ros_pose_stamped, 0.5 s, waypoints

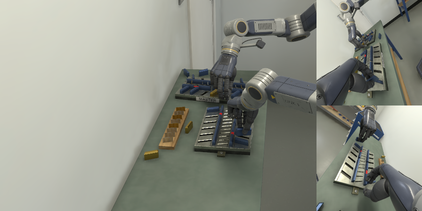R 473 -61 73, 2 6 -100, 26 96 7, 19, tips 15 30 124, 24 64 125, 7 64 125, -10 40 65, -22 39 59. L 394 178 80, 13 -3 -99, -38 92 -8, 5, tips 15 -37 125, 23 -57 126, 7 -56 126, -10 -43 56, -22 -42 51. Base. Camera 305 1344 759, 26 -85 -45, -97 -25 -8
right_pose: {position: {x: 0.4727, y: -0.0614, z: 0.0727}, orientation: {x: 0.131, y: 0.991, z: 0.033, w: 0.005}}
right_gripper: {position: 0.0194}
right_thumb: {thumb_x: 0.0151, thumb_y: 0.0296, thumb_z: 0.1243}
right_index: {index_x: 0.0236, index_y: 0.0640, index_z: 0.1253}
right_middle: {middle_x: 0.0065, middle_y: 0.0639, middle_z: 0.1249}
right_ring: {ring_x: -0.0097, ring_y: 0.0405, ring_z: 0.0649}
right_little: {little_x: -0.0217, little_y: 0.0394, little_z: 0.0590}
left_pose: {position: {x: 0.3938, y: 0.1779, z: 0.0798}, orientation: {x: -0.197, y: 0.978, z: -0.029, w: 0.059}}
left_gripper: {position: 0.0048}
left_thumb: {thumb_x: 0.0152, thumb_y: -0.0367, thumb_z: 0.1248}
left_index: {index_x: 0.0235, index_y: -0.0565, index_z: 0.1258}
left_middle: {middle_x: 0.0069, middle_y: -0.0564, middle_z: 0.1259}
left_ring: {ring_x: -0.0101, ring_y: -0.0433, ring_z: 0.0557}
left_little: {little_x: -0.0220, little_y: -0.0416, little_z: 0.0507}
base: {forward: 0.0000, left: 0.0000, turn_left: 0.000}

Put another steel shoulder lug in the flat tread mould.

right_pose: {position: {x: 0.4446, y: -0.0840, z: 0.0702}, orientation: {x: 0.313, y: 0.949, z: 0.032, w: 0.011}}
right_gripper: {position: 0.0193}
right_thumb: {thumb_x: 0.0150, thumb_y: 0.0301, thumb_z: 0.1242}
right_index: {index_x: 0.0241, index_y: 0.0645, index_z: 0.1253}
right_middle: {middle_x: 0.0065, middle_y: 0.0640, middle_z: 0.1248}
right_ring: {ring_x: -0.0097, ring_y: 0.0405, ring_z: 0.0651}
right_little: {little_x: -0.0215, little_y: 0.0391, little_z: 0.0583}
left_pose: {position: {x: 0.3958, y: 0.1553, z: 0.0812}, orientation: {x: -0.015, y: 0.997, z: -0.037, w: 0.068}}
left_gripper: {position: 0.0000}
left_thumb: {thumb_x: 0.0160, thumb_y: -0.0496, thumb_z: 0.1207}
left_index: {index_x: 0.0222, index_y: -0.0498, index_z: 0.1235}
left_middle: {middle_x: 0.0062, middle_y: -0.0497, middle_z: 0.1229}
left_ring: {ring_x: -0.0102, ring_y: -0.0435, ring_z: 0.0556}
left_little: {little_x: -0.0213, little_y: -0.0417, little_z: 0.0514}
